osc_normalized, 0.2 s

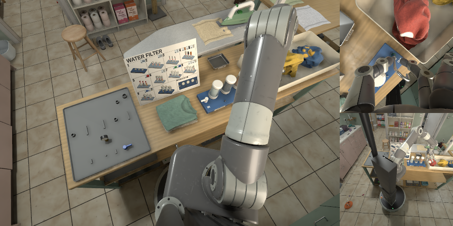R 732 -204 164, 11 -11 -99, -29 -95 7, 18, tips 0 -22 176, 30 122 159, 0 20 178, -30 121 160. Base. Head 12 64. Camera 1 169 890, 43 9 -90, 21 -98 0

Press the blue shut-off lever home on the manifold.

[-0.040, 0.047, 0.155, -0.001, 0.002, 0.067, 0.41, 0.000, -0.095, 0.000, 0.000, 0.000, 0.000, 0.000, 0.090, 0.000, 0.000, 0.000, 0.000, 0.000, 0.000, 0.000, 0.000, 0.000]
